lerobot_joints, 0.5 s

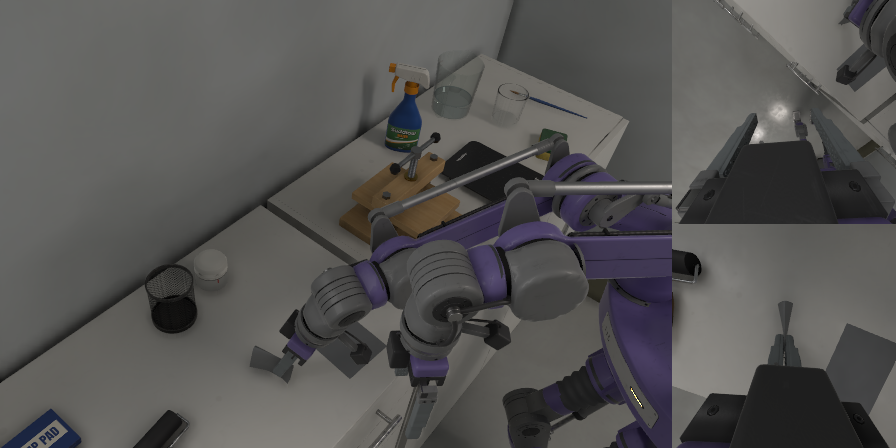R joints -20 53 92 -18 67 57, 692 35 36, 33 -13 -94, -52 -85 -7, 2. L joints 3 22 80 0 81 -3, 534 201 214, 0 0 -100, 0 -100 0, 80. Torso joints 272. Camera 724 611 952, -12 -70 -70, -99 9 8
{"right_j1.pos": -20.4, "right_j2.pos": 53.4, "right_j3.pos": 91.9, "right_j4.pos": -17.6, "right_j5.pos": 66.9, "right_j6.pos": 56.8, "right_grip.pos": 3, "left_j1.pos": 2.5, "left_j2.pos": 22.2, "left_j3.pos": 79.8, "left_j4.pos": 0.4, "left_j5.pos": 81.4, "left_j6.pos": -2.5, "left_grip.pos": 100, "t1.pos": 271.7}

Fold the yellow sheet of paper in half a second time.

{"right_j1.pos": -12.2, "right_j2.pos": 39.6, "right_j3.pos": 113.8, "right_j4.pos": 17.6, "right_j5.pos": 39.6, "right_j6.pos": 41.1, "right_grip.pos": 5, "left_j1.pos": 2.5, "left_j2.pos": 22.2, "left_j3.pos": 79.8, "left_j4.pos": 0.4, "left_j5.pos": 81.4, "left_j6.pos": -2.5, "left_grip.pos": 100, "t1.pos": 271.8}
